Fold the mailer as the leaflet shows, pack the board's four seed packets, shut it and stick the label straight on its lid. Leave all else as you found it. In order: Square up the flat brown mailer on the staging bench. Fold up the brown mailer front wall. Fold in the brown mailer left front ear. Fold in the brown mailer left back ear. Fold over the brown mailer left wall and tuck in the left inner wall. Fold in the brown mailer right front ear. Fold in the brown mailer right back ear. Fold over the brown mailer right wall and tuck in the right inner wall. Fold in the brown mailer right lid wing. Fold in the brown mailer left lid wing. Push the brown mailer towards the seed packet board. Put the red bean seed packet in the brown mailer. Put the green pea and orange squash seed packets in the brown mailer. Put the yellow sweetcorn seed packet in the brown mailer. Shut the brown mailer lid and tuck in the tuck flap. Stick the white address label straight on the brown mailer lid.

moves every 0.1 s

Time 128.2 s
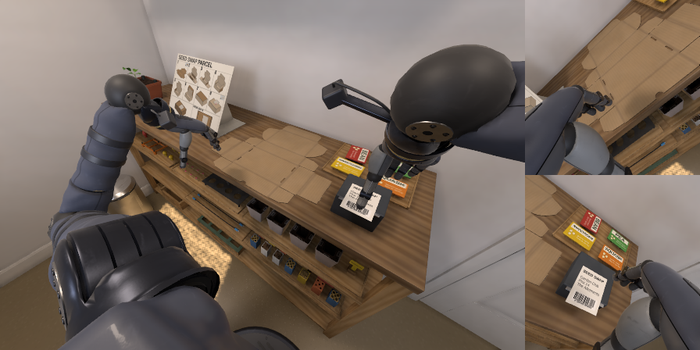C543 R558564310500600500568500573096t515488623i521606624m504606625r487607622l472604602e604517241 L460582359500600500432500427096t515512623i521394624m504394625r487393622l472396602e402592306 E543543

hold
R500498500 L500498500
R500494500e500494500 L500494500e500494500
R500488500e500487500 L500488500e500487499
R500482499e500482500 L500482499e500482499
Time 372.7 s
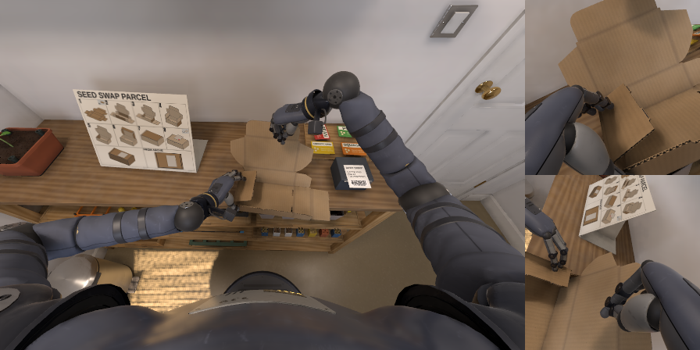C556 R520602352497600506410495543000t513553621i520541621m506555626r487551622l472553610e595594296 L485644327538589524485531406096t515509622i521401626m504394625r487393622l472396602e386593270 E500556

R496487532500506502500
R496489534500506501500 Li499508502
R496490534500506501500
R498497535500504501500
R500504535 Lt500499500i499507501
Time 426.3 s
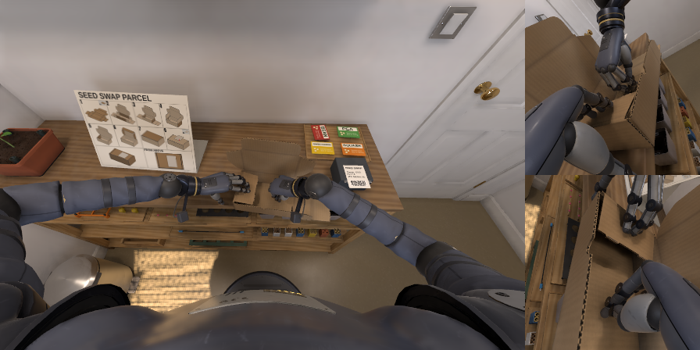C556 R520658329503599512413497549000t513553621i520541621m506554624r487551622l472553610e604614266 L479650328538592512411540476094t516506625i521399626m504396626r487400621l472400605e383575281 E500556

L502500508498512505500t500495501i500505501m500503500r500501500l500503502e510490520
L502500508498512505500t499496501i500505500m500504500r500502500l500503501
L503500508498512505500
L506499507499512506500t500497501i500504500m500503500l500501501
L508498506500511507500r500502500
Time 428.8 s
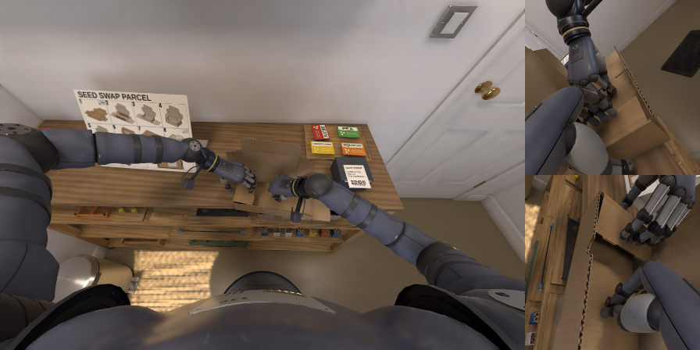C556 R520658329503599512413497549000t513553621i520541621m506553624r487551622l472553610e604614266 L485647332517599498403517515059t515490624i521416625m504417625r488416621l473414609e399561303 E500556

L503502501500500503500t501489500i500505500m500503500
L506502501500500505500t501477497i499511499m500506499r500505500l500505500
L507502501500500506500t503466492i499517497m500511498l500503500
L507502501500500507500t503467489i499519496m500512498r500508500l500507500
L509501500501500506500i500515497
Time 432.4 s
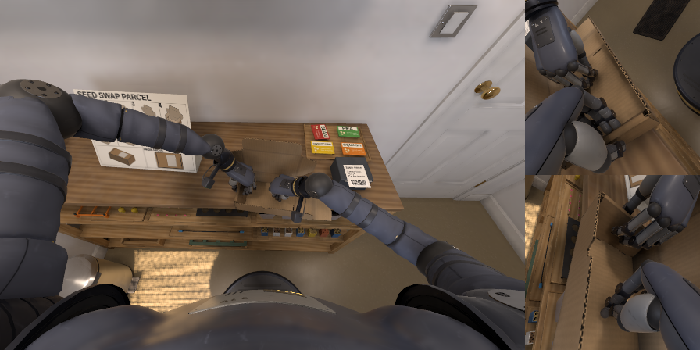C556 R520658329503599512413497548000t513553621i520541621m506553624r487551622l472553610e604614266 L485651333482598503403482515015t516467623i521439624m504437624r488438622l472436609e416548313 E500556

L498506502499500498500m500510497
Li499518493m500510496r500505498
L498507501499500499500
L497507502
L497507502499500499500
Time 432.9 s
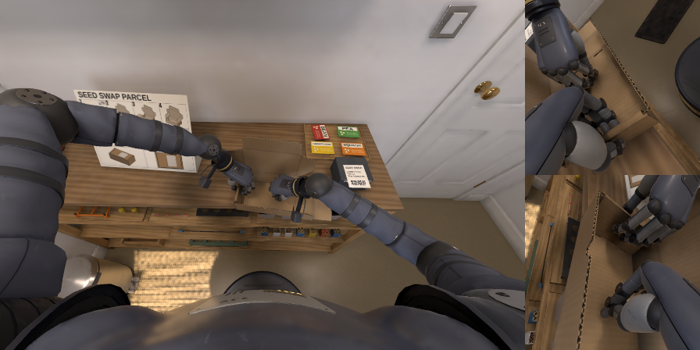C556 R520658329503599513413497548000t513553621i520540621m506553624r487551622l472553610e604614266 L484651333485599503402485516009t516464622i520440623m504439623r488440621l472438609e413551312 E500556

Lt505467484
hold
Lt504470485i500516494m501507498r500503499l500502500
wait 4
L501507501500500499500
L501509501499500498500
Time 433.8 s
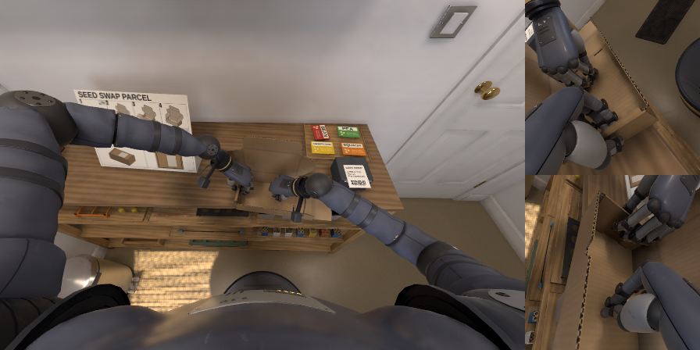C556 R520658329503599512413497548000t513553621i520540621m506553624r487551622l472553610e604614266 L484651333486599503402486516004t516462622i522443623m505443622r487442620l472440609e412552311 E500556

L500510501499500497500
L500512501t504468483m500504499
L500513501499500498500
L499514501499500498500
L499515501499500498500
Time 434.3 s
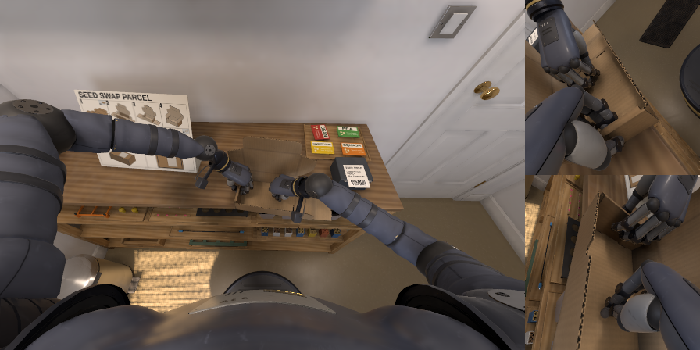C556 R520658330503599513413497548000t513553621i520540621m506553624r487551622l472553610e604614267 L484652334491600503402490515004t516462622i522444623m505443623r488443620l472440609e409555310 E500556

R500511500 L499516501498500498500
L499516501498500498500
L498516500499500498500
hold
hold
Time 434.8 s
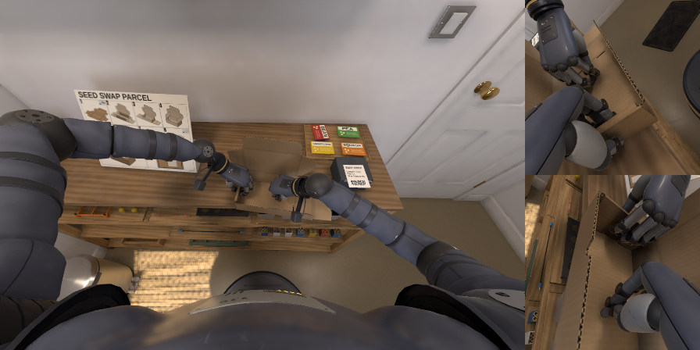C556 R520658330503599513413497548000t513553621i520540621m506553624r487551622l472553610e604614266 L483654334495600502401494516004t516461622i522444623m505443623r487442620l472440609e407558309 E500556

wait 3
L500512500
L500511500
hold
L501511500t503472486i499512495m500503499r500501500
L502510500t502478491i499509497m500502500r500500501
Lt501485494i499506498m500501500
L503510500t500495499i500502500r500501500
L503509500t501500500i500499500m500500499r500500499l500499500
hold
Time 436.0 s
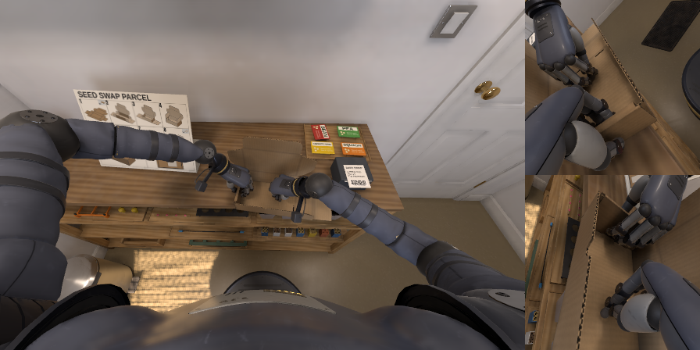C556 R520658329503599512413497548000t513553621i520540621m506553624r487551622l472553610e604614266 L484655333494600502401494515007t515465623i522443624m505443623r487443620l472440609e408559309 E500556

R501510499 Lt501498499m500499500
hold
Lm500501501
Lt500503501i500494502m499495503r500496502l500497500
Lt500497500i499497501m500497502r500500502l500501500
Lt499502501i500497501m500496501r500496501l500497500
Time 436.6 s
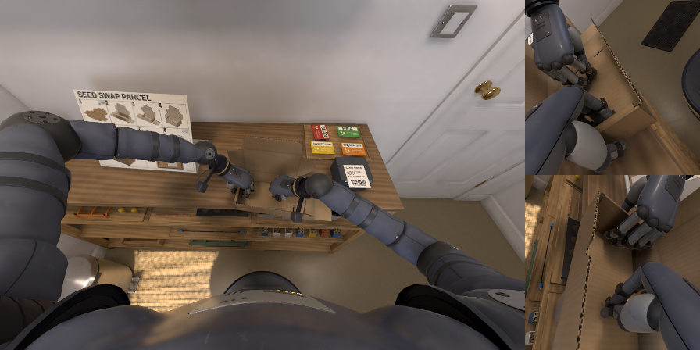C556 R520658329503599512413497548000t513553621i520541621m506553624r487551622l472553610e604613266 L484656333494600501401494516014t515467624i521438625m504439625r487440622l472438609e408559309 E500556

hold
Lt500502501
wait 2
Lt500499500
hold
L499502502
hold
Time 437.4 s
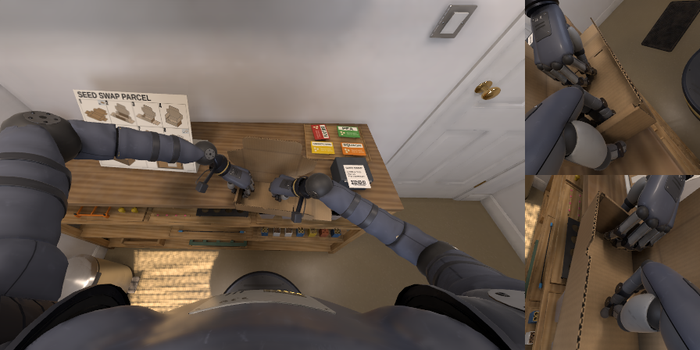C556 R520658329503599512413497548000t513553621i520541621m506553624r487551622l472553610e604614266 L484656333494600501401494516016t515468625i521438625m504437625r487437621l472435609e408560308 E500556

hold
hold
L499491502t500502500i500498501m500499501r500499500l501499500
L498481502500500499500
L498476501501500498500t500501500m500499500
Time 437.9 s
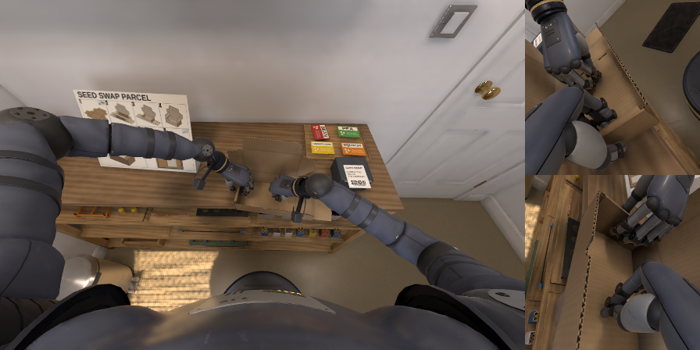C556 R520658329503599512413497548000t513553621i520541621m506553624r487551622l472553610e604613265 L484651333495600502401495516018t515470625i521436626m504437626r487436621l473435609e407557308 E500556

L498476501501500497500l500499500
L499477501501500496500
L499479501501500497500t500496500i500505500m500504500r500504500l500504500
L498487502t501490497i499506498m500502499
L498496503t500496500i500505500m500503500r500503500l500503500
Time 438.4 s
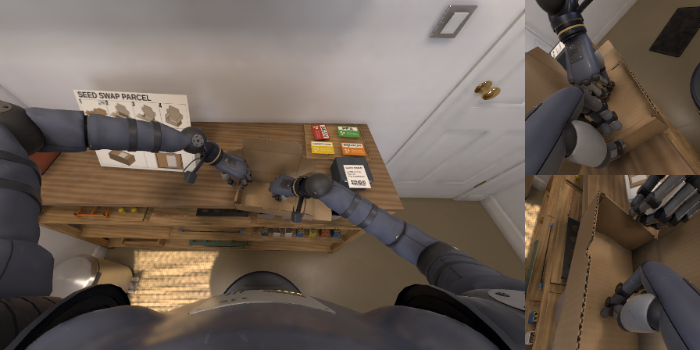C556 R520658329503599512413497548000t513553621i520541621m506553624r487551622l472553610e604613266 L483640333499600504401499516009t515464623i521441625m504439625r487440621l473438609e401551305 E500556

L499500503t500497500i500505500m500504500r500505500l500505500
L498501503r500505500l500505500
L499501502500500499500t500497500i500506499m500505500r500505500l500505500
L500502502t500496500i500506500m500505500r500505500l500505500
Lm500505500r500505500l500504500
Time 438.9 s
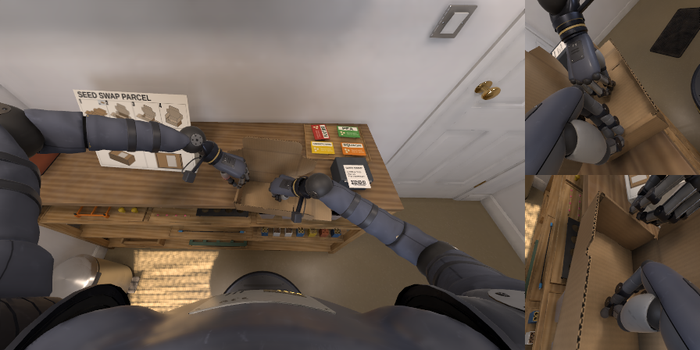C556 R520658329503599512413497548000t513553621i520540621m506553624r487551622l472553610e604614266 L482640334500600504401500516000t515461624i521448626m504446625r487447622l472445609e401552304 E500556

L500502501t500496500m500505500l500503500
L500502501t500498500i499503499m500501500
L499503501t501485494i499509496m500504498
Lt503471486i498517492m500507496
Lt506461477i498522488m501510494
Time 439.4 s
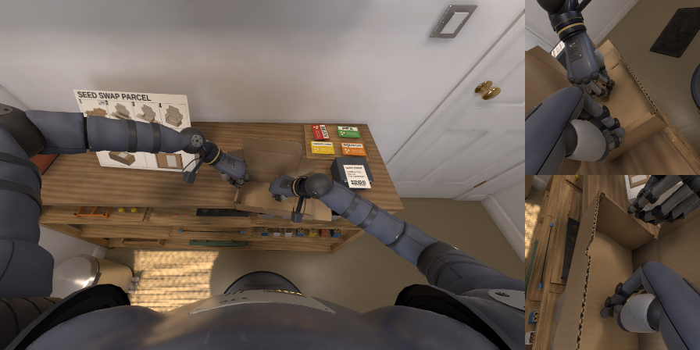C556 R520658329503599512413497548000t513553621i520540621m506553624r487551622l472553610e604614266 L482641334500600504401500516000t514455623i522450625m504450624r487449622l472447609e401552304 E500556

Lm501509495
Lt507467479
hold
L501504502
L501508502
L501510501
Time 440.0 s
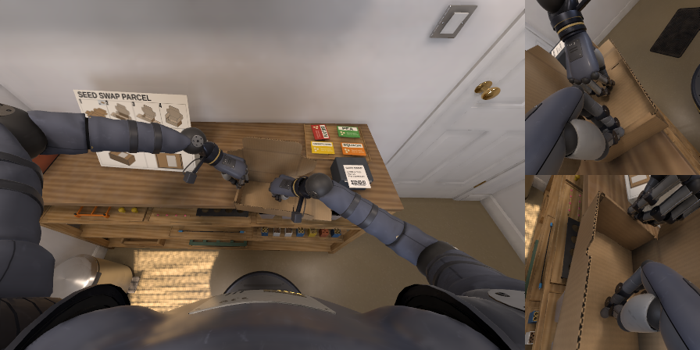C556 R520658329503599513413497548000t513553621i520541621m506553624r487551622l472553610e604614266 L483641334501600504401500515000t514452622i521450625m505449625r487449622l472447609e401553305 E500556

R500510500 L500511502t507469480
L499511502
R500511500 L498511502
L498512502
hold
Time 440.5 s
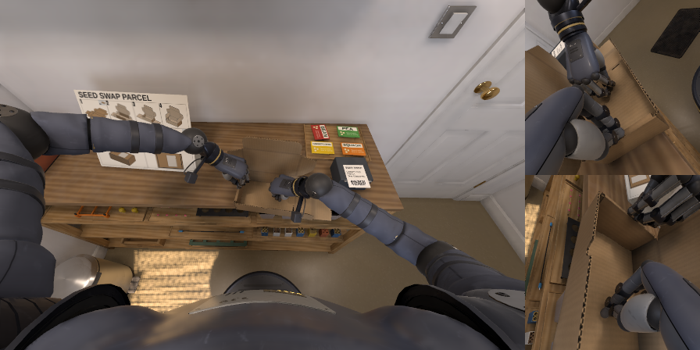C556 R520658330503599513413496548000t513553621i520540621m506553624r487551622l472553610e604614266 L483642334501600504401500515000t513452622i521451625m505449625r487449622l472447609e401553305 E500556

hold
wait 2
L497511502
hold
hold
L498512502
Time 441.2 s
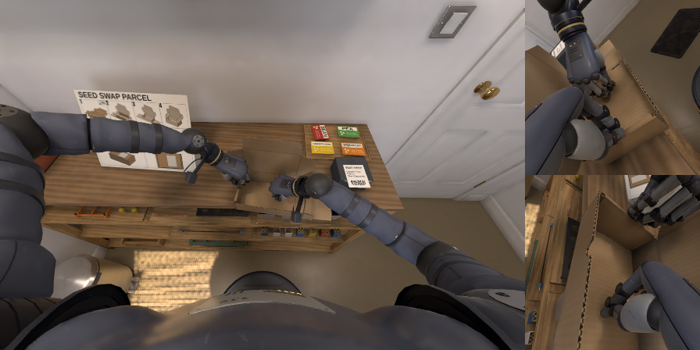C556 R520658329503599513413496548000t513553621i520540621m506553624r487551622l472553610e604614266 L483642334501600504401500515000t513452622i521451624m505449625r487449622l472447609e401553305 E500556

hold
hold
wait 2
R501504500497500499500 L499506502
R501497501496500498500 L500501501
R501491502496499499500 L501495501
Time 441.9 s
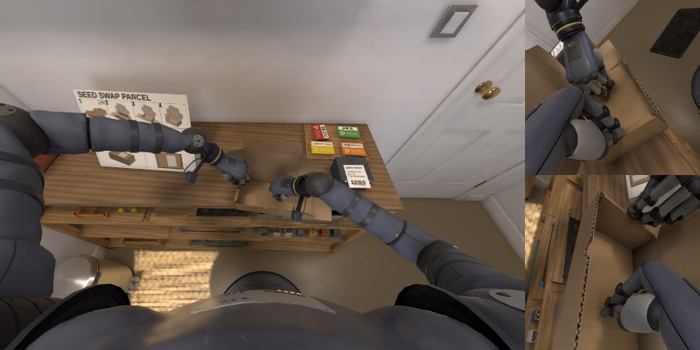C556 R521657328505599510413499549000t513553621i520541621m506555626r487551622l472553610e604613266 L483641333500600503401500516000t513452622i521451625m505449625r487449622l472447609e401552304 E500556

R502485501497500500500 L503491501
R506479497499504504500 L505492499501499500500
R510475495501508509500 L507496497501498500500
R512474495502509511500 L508499497501497500500
R512475496502510511500m499486494 L509500499501496500500
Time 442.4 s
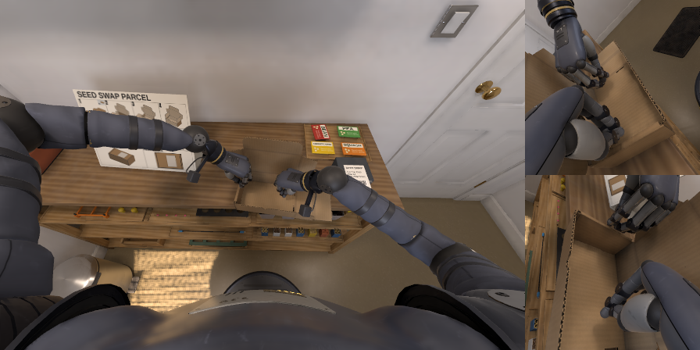C556 R524645327495599509418490556000t513553621i520541621m506555626r487551622l472553610e610610263 L486638333500600505401500513000t514451621i521450625m505449625r487449622l472447609e403549305 E500556

R511478496502511510500t506520489i499495497m498488495r500502500l500501500 L508500500501496500500
R510483496503511509500t503501499i500506502m498495498r500504500l500504500 L508500498501497500500
R510489495503512508500t502484503i500516504m498504499r500508500l500505500 L507500498501497500500
R510494494502514507500t501485504i499513504m500502500r500504500 L507500499501496500500
R509496494502515506500t502480504i500515503m500508500r500508500l500506499 L507502499501496500500
